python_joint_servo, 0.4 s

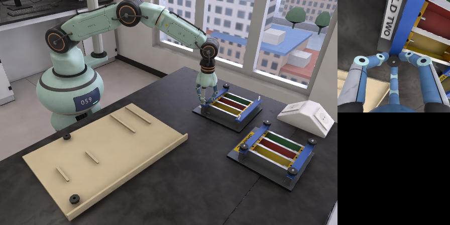R joints -27 59 55 -2 63 38, 594 310 82, 0 0 -100, 99 -17 0, 25, tips 0 -21 146, 18 11 147, -18 11 146. Torso joints 322. Base. Camera 1146 -557 733, -54 61 -58, 74 67 0
arm.servo_j([-0.478, 1.030, 0.957, -0.036, 1.092, 0.665])
arm.gripper.move(0.025)
arm.move_thumb(0.000, -0.021, 0.146)
arm.move_index(0.018, 0.011, 0.147)
arm.move_middle(-0.018, 0.011, 0.146)
torso.move(0.322)
base.move(0.000, 0.000, 0.000)

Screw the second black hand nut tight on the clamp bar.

arm.servo_j([-0.479, 1.029, 0.960, -0.038, 1.092, 1.559])
arm.gripper.move(0.010)
arm.move_thumb(0.000, -0.012, 0.143)
arm.move_index(0.003, 0.005, 0.140)
arm.move_middle(-0.005, 0.003, 0.140)
